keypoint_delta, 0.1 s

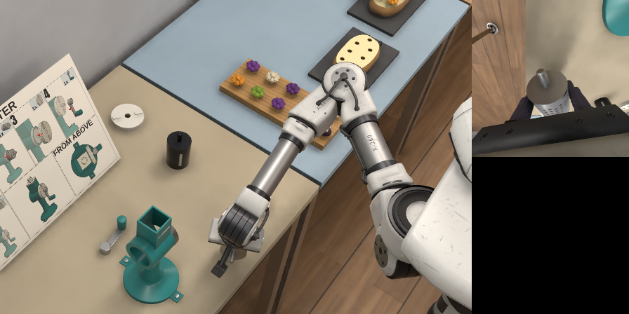R 161 1464 958, 8 91 42, -98 0 18, 59. Base. Camera 1532, 9 77 63, 99 -11 0

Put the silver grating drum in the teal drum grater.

R509481513498499496511499502
